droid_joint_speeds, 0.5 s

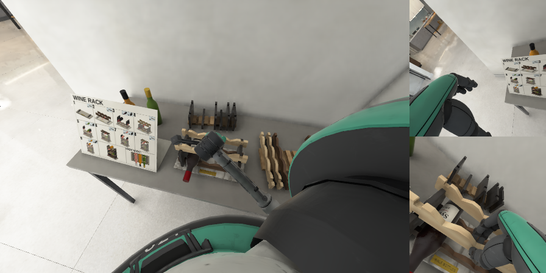R joints -11 12 -19 130 -26 -94 55, 357 -205 152, 0 -2 -100, 78 -63 1, 8, tips 15 35 124, 24 58 125, 6 58 125, -10 43 56, -22 42 51. L joints 71 49 -16 97 57 -114 17, 484 356 567, 0 0 -100, -100 0 0, 96, tips 15 12 123, 21 -106 124, 4 -106 125, -13 -107 122, -28 -104 102. Torso joints 365. Base. Head -27 50. Camera 80 -35 657, 55 -29 -78, -45 -89 1

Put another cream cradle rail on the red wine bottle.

[-0.02, 0.00, 0.00, -0.06, 0.00, 0.07, 0.03, 1.00, 0.000, 0.000, 0.000, 0.000, 0.000, 0.000, 0.000, 0.000, 0.000, 0.000, 0.000, 0.000, 0.000, 0.000, 0.000, 0.00, 0.00, 0.00, 0.00, 0.00, 0.00, 0.00, 0.00, 0.000, 0.000, 0.000, 0.000, 0.000, 0.000, 0.000, 0.000, 0.000, 0.000, 0.000, 0.000, 0.000, 0.000, 0.000, 0.000, 0.000, 0.000, 0.000, 0.00, 0.00]
